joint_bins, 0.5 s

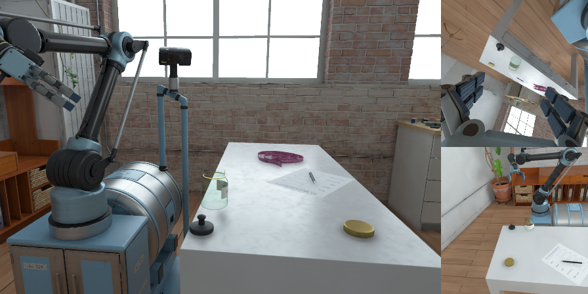R joints 10 -33 93 49 112 60, 464 141 303, -26 75 -61, -89 -42 -15, 120. Camera 1149 585 346, -97 -11 -20, -11 99 1

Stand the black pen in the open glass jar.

103 120 125 128 113 137 150
